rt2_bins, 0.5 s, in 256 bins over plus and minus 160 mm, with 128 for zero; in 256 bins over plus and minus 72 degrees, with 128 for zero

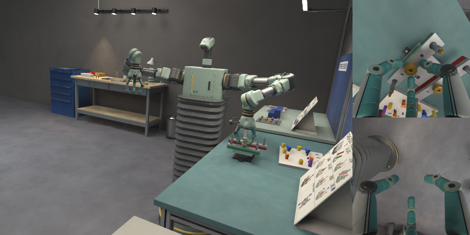R 283 -421 270, 0 0 -100, 1 -100 0, 63, tips 0 -39 147, 34 20 147, -34 20 147. L 454 353 97, 0 1 -100, -40 -92 0, 42, tips 0 29 147, 25 -15 147, -25 -15 146. Base. Camera 1818 453 513, -92 -33 -23, -36 93 7

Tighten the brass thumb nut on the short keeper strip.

0 128 128 128 128 128 128 143 128 128 128 128 128 128 128 128 128 128 128 128 128 127 228 180 128 128 128 128 128 128 128 128 128 128 128 128
